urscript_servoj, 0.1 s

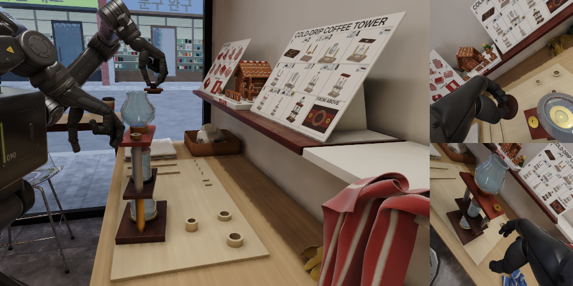R joints 141 57 -102 129 103 -66 40, 364 -136 1094, 0 0 -100, 82 57 0, 65, tips 15 7 125, 23 87 126, 7 87 125, -10 40 66, -21 39 59. L joints 150 37 -103 101 100 -97 79, 439 164 1217, 0 0 -100, -94 -34 0, 10, tips 16 -31 124, 24 -55 125, 6 -59 126, -10 -43 56, -22 -42 51. Torso joints 235. Base. Camera 642 -770 1281, 0 96 -27, 100 1 2
servoj([2.4683, 0.9966, -1.7807, 2.2580, 1.7982, -1.1532, 0.7045]) # right
rq_move(81) # right
set_thumb([0.015, 0.007, 0.125]) # right
set_index([0.023, 0.087, 0.126]) # right
set_middle([0.007, 0.087, 0.125]) # right
set_ring([-0.010, 0.040, 0.066]) # right
set_little([-0.021, 0.039, 0.059]) # right
servoj([2.6263, 0.6371, -1.7948, 1.7709, 1.7405, -1.6883, 1.3766]) # left
rq_move(228) # left
set_thumb([0.016, -0.031, 0.124]) # left
set_index([0.024, -0.055, 0.125]) # left
set_middle([0.006, -0.059, 0.126]) # left
set_ring([-0.010, -0.043, 0.056]) # left
set_little([-0.022, -0.042, 0.051]) # left
set_torso([0.235])
set_base([0.000, 0.000, 0.0000])

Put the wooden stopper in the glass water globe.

servoj([2.4664, 0.9980, -1.7819, 2.2593, 1.7963, -1.1512, 0.7046]) # right
set_little([-0.021, 0.039, 0.060]) # right
servoj([2.6568, 0.4782, -1.7517, 1.6230, 1.8094, -1.7374, 1.3903]) # left
rq_move(255) # left
set_thumb([0.016, -0.043, 0.121]) # left
set_index([0.023, -0.053, 0.124]) # left
set_middle([0.005, -0.050, 0.122]) # left
set_ring([-0.010, -0.043, 0.055]) # left
set_base([0.000, 0.000, -0.0003])
